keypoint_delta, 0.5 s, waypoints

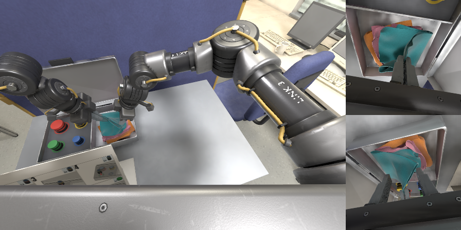R -227 483 317, -50 86 6, 20 18 -96, 52. L -326 484 313, 16 96 23, -24 -19 95, 3. Base. Head 0 56. Camera 601, 0 83 56, 100 0 0

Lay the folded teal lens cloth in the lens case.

R490527489506507487505500495 L501505499498499505501501497 B500500500
